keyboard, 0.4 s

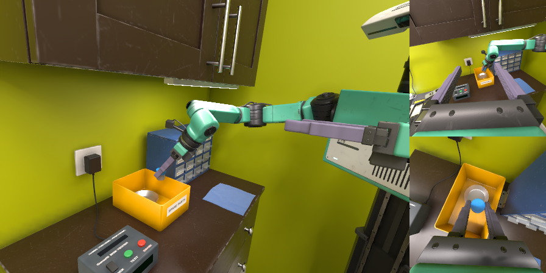R -117 305 635, -57 81 14, 25 0 97, 32. L 172 54 343, -75 7 66, 66 6 75, 80. Camera 1300, 3 26 97, 99 -10 0

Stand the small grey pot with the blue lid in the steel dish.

R> a40 w5 e8 x4
